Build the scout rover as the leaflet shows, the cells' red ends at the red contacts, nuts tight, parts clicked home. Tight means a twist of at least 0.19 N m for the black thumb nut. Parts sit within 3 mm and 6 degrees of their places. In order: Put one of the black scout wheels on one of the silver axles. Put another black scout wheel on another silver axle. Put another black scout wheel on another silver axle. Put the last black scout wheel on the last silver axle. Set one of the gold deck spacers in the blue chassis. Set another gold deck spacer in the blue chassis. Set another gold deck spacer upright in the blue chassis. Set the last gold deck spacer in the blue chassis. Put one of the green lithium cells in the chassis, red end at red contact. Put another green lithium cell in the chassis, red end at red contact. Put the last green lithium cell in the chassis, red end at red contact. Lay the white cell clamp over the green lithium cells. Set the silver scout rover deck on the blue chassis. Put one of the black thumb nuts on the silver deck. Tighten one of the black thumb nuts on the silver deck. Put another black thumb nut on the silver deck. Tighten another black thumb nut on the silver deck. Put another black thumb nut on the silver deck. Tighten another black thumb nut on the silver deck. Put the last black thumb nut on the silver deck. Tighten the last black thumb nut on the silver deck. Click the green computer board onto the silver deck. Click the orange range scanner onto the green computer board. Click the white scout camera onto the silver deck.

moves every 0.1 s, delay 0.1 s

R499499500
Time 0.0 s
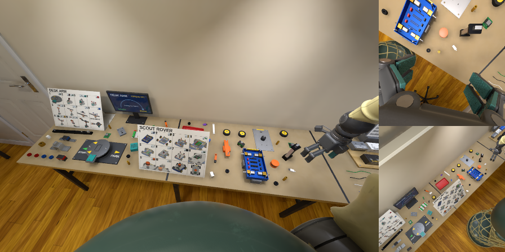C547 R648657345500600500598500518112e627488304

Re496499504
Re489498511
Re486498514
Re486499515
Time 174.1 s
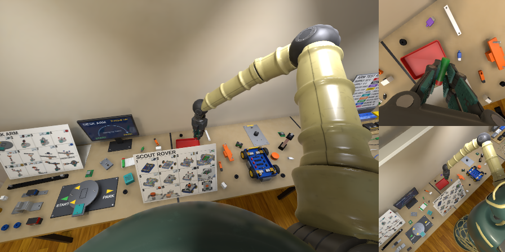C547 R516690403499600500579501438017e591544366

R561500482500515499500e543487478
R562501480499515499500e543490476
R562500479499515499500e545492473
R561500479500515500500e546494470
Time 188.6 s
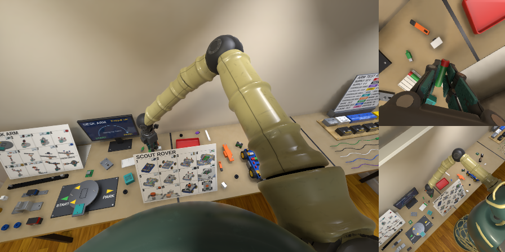C547 R445696384499600501569501428017e528551371

R556500515499538500500e530482500
R555499515500538500500
R553498515500537499500
R554498513500537499500
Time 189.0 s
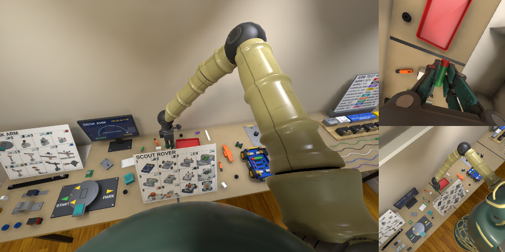C547 R470697391499600500518501402017e541544371

R555498511500538500500e523482495
R555500507500538500500e519481494
R554500503500538499500e517483494
R554500499500538499500e515483494
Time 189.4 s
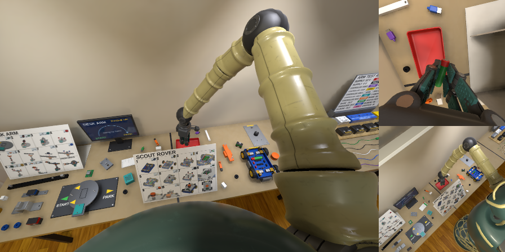C547 R494696395499600501461500408017e552536369

R553500495499537500500e512482493
R552500492500537500500e507482493
R551499489500537499500e505483493
R552499485499538499500e502484493
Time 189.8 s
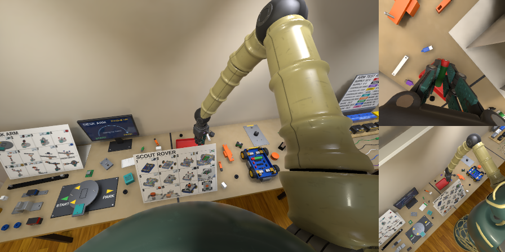C547 R518697394499600501417500444017e558529367

R553501482499538499500e502486494
R555500481500537499500e505488494
R556499480500537500500e510490494
R556499479500538500500e516492495
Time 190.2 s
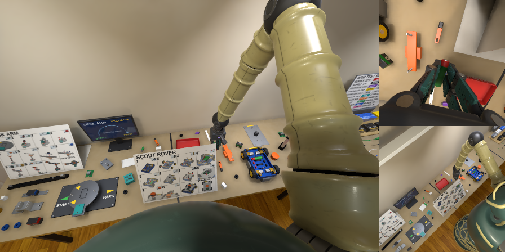C547 R542697387500600500400500498017e560523364

R556499479499538499500
R557500479499537499500
R559501479500536500500
R559500478500535500500
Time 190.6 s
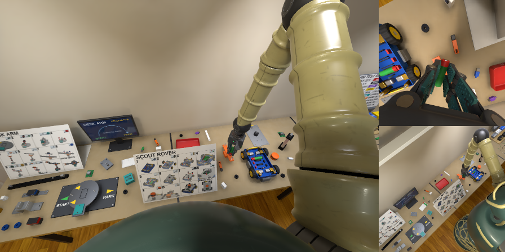C547 R567697378500600500415500553017e571520361

R559500478500533499500
R559501479500531499500
R556503479499529500500
R547512483499524500500
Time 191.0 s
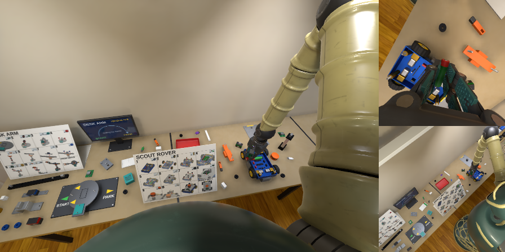C547 R593697368500600501453499588017e591520356

R536523489500519499500
R521526496500512499500
R509523498500506499500
R502513499
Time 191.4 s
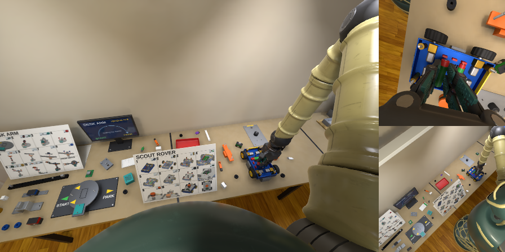C547 R609706363499600500481500598017e606528353

R499503499501501500500
hold
R499499500500500500500
R499500501499500501500
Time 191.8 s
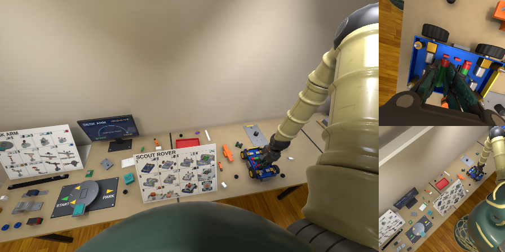C547 R610709363500600501483499599017e606531355

R498502501499500505500
R499503500499499509500
R502502499499499508500
R503502499500500503500
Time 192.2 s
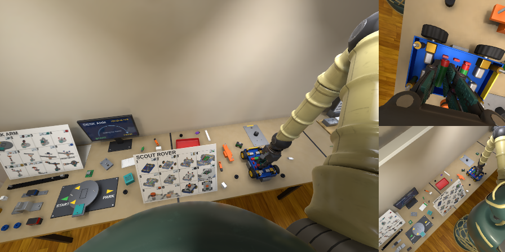C547 R610710363493600499482500598017e618533349

R500502501501500496500
R497502501501500491500
R497503500501500491500
R498504498501500493500
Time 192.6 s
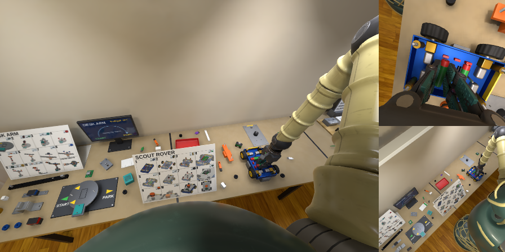C547 R608711363495600499483500598017e611533352

R500504497
R501506499
hold
hold
